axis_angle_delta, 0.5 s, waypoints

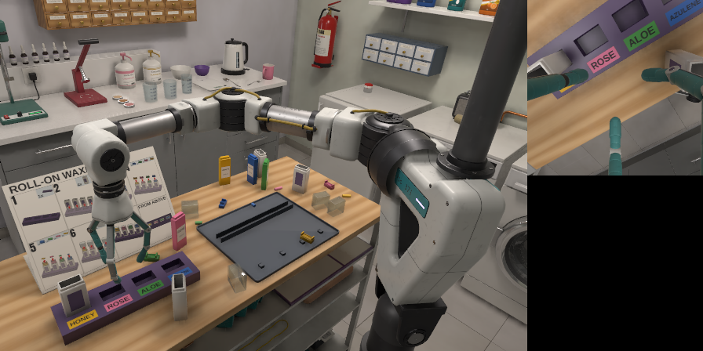R 609 -181 171, 1 0 -100, -87 49 -1, 72, tips 0 -42 200, 37 21 200, -36 21 200. Base. Camera 395 517 811, -13 -86 -49, -99 11 6

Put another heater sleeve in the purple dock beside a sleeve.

position: -13.7 -0.6 -1.3; rotation: 0.00 0.02 1.00 34.9; gripper: 7.2; thumb: 0.0 0.0 0.0; index: 0.0 0.0 0.0; middle: 0.0 0.0 0.0
base: 0.0 0.0 0.0
